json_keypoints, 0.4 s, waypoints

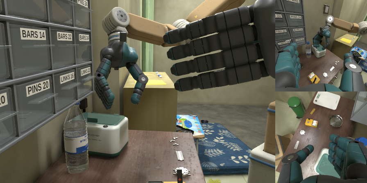R 661 -273 202, 22 45 -86, 90 -43 1, 53, tips 0 -40 180, 43 39 184, 14 39 184, -14 39 184, -43 39 184. L 639 13 342, 6 -97 -24, -99 -9 10, 156, tips 0 97 180, 43 -93 183, 14 -93 183, -14 -93 183, -43 -93 183. Camera 1038 292 361, -60 -77 -20, -79 61 0
{"right": {"points": [634.3, -327.3, 306.1, 628.0, -257.6, 202.0, 693.9, -288.5, 202.8], "thumb": [0.0, -39.8, 180.4], "index": [42.7, 38.8, 183.6], "middle": [14.2, 38.8, 183.6], "ring": [-14.2, 38.8, 183.6], "little": [-42.7, 38.8, 183.6]}, "left": {"points": [632.0, 129.0, 371.4, 552.1, 5.0, 351.3, 726.8, 20.7, 333.2], "thumb": [0.0, 96.6, 180.2], "index": [42.7, -93.4, 183.4], "middle": [14.2, -93.4, 183.4], "ring": [-14.2, -93.4, 183.4], "little": [-42.7, -93.4, 183.4]}}

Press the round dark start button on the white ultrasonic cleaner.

{"right": {"points": [568.6, -297.2, 329.3, 560.9, -245.6, 210.2, 648.6, -290.2, 227.1], "thumb": [0.0, -54.8, 180.4], "index": [42.7, 51.0, 183.6], "middle": [14.2, 51.0, 183.6], "ring": [-14.2, 51.0, 183.6], "little": [-42.7, 51.0, 183.6]}, "left": {"points": [630.8, 129.0, 371.9, 551.0, 4.8, 351.7, 725.8, 20.8, 333.9]}}
